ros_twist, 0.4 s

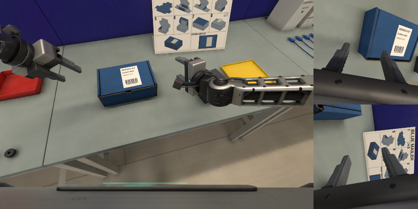R 505 -87 145, 85 38 -37, 34 15 93, 60. L 439 295 181, 39 -27 -88, 22 -90 37, 60. Base. Head 0 57. Camera 110 0 504, 54 0 -84, 0 -100 0

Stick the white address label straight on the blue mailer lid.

finished: true
